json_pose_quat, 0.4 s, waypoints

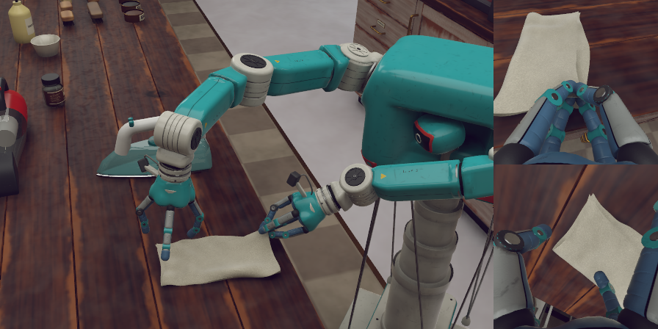R 649 -418 83, 15 -8 -99, -50 85 -14, 72, tips 0 -43 123, 96 0 109, 0 43 123, -96 0 109. L 505 -275 37, 48 -73 -49, -40 -67 62, 0, tips 0 5 124, 7 0 127, 0 -6 126, -6 0 125. Camera 1320 116 819, -73 -39 -57, -48 88 0
{"right": {"position": [0.649, -0.418, 0.083], "rotation": [0.062, -0.263, 0.961, -0.058], "gripper": 0.072, "thumb": [0.000, -0.043, 0.123], "index": [0.096, 0.000, 0.109], "middle": [0.000, 0.043, 0.123], "ring": [-0.096, 0.000, 0.109]}, "left": {"position": [0.505, -0.275, 0.037], "rotation": [0.394, 0.857, -0.089, 0.319], "gripper": 0.000, "thumb": [0.000, 0.005, 0.124], "index": [0.007, 0.000, 0.127], "middle": [0.000, -0.006, 0.126], "ring": [-0.006, 0.000, 0.125]}}

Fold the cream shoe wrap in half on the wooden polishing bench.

{"right": {"position": [0.620, -0.450, 0.100], "rotation": [0.045, -0.151, 0.987, -0.026], "gripper": 0.073, "index": [0.096, 0.000, 0.108], "middle": [0.000, 0.043, 0.124]}, "left": {"position": [0.505, -0.275, 0.036], "rotation": [0.393, 0.858, -0.090, 0.319], "thumb": [0.000, -0.008, 0.117], "index": [-0.016, 0.000, 0.112], "middle": [0.000, 0.016, 0.112], "ring": [0.015, 0.000, 0.112]}}
